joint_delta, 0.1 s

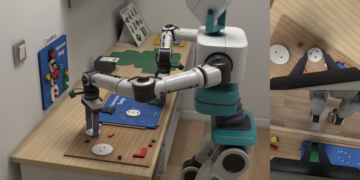R joints 82 39 -96 133 78 -86 -84, 297 -123 833, 0 0 -100, 4 100 0, 24. L joints 81 31 -89 66 84 -84 75, 577 228 822, 0 0 -100, 64 -77 0, 63. Torso joints 330. Base. Camera 132 1714 1701, 15 -90 -40, -98 -17 1

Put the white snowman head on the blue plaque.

R500501500499500500499510 L500500500499500500500490 B500500500
